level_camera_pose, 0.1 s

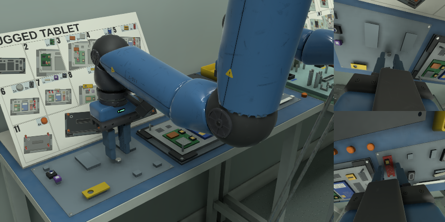R 187 461 995, 0 100 0, 78 0 63, 36. L -108 452 700, 0 100 0, 77 0 63, 26. Base. Camera 487, 0 45 89, 100 0 0
R547615499500600500578500563036 L473613425500600500577500563026 B500500500

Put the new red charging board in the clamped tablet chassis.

R547616499
